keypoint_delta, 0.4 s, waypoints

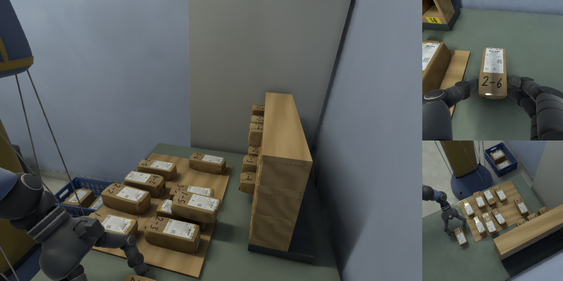R -150 463 252, 65 74 -16, -23 0 -97, 65, tips 0 -45 176, 15 43 178, -15 43 178. Base. Camera 503, 1 47 88, 100 -2 0

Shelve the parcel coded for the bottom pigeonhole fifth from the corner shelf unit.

R495457505502500505500500496t500501500i500500500m500500500
